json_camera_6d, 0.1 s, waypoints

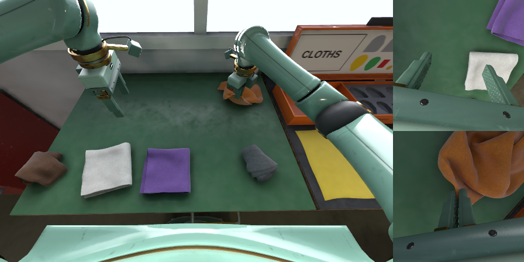R 168 -144 570, 11 44 89, 71 -66 25, 4. L -214 -85 406, 0 54 84, 11 83 -54, 80. Base. Head 0 57. Camera 1279, 0 -54 -84
{"right": {"position": [0.168, -0.144, 0.570], "rotation": [-0.701, -0.601, 0.383, 0.705, -0.664, 0.248], "gripper": 0.004}, "left": {"position": [-0.214, -0.085, 0.406], "rotation": [0.994, -0.091, 0.054, 0.106, 0.835, -0.541], "gripper": 0.080}, "base": [0.000, 0.000, 0.000], "head": [0.001, 0.999]}

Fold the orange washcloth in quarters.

{"right": {"position": [0.162, -0.148, 0.554], "rotation": [-0.731, -0.571, 0.374, 0.677, -0.673, 0.297], "gripper": 0.006}, "left": {"position": [-0.215, -0.085, 0.407], "rotation": [0.994, -0.091, 0.054, 0.106, 0.835, -0.540], "gripper": 0.080}, "base": [0.000, 0.000, 0.000], "head": [0.004, 0.997]}
